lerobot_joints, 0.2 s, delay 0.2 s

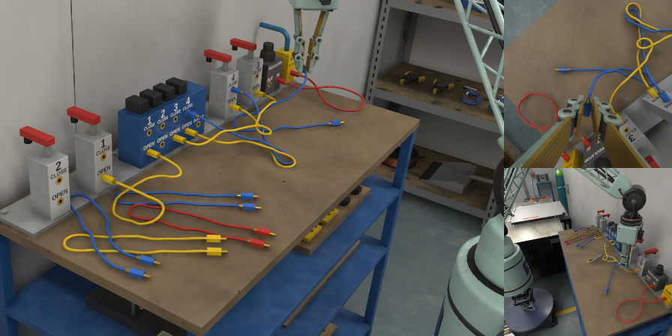R joints 35 42 82 0 56 12, 752 -503 162, -1 0 -100, 73 69 0, 15. Torso joints 128. Base. Camera -28 1145 823, 42 -77 -48, -85 -52 9
{"j1.pos": 34.8, "j2.pos": 42.1, "j3.pos": 82.2, "j4.pos": -0.1, "j5.pos": 56.0, "j6.pos": 11.9, "grip.pos": 9, "t1.pos": 128.0, "forward.pos": 0.0, "left.pos": 0.0, "turn_left.pos": 0.0}

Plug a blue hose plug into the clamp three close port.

{"j1.pos": 31.9, "j2.pos": 45.9, "j3.pos": 76.6, "j4.pos": 0.4, "j5.pos": 57.8, "j6.pos": -23.0, "grip.pos": 0, "t1.pos": 128.0, "forward.pos": -0.1, "left.pos": 0.0, "turn_left.pos": 0.0}
